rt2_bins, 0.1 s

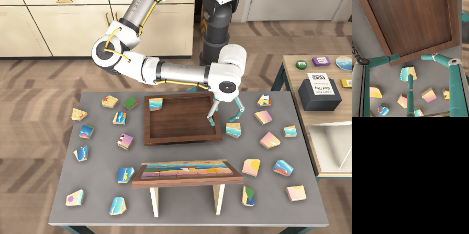R 360 -254 882, -1 0 -100, -22 98 0, 65, tips 0 -39 199, 33 20 199, -34 20 199. Base. Camera 767 -687 1734, -48 29 -83, 53 85 -2

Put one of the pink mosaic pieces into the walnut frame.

0 135 134 123 129 129 132 160 128 128 128 128 128 128 128 128 128 128 128 128
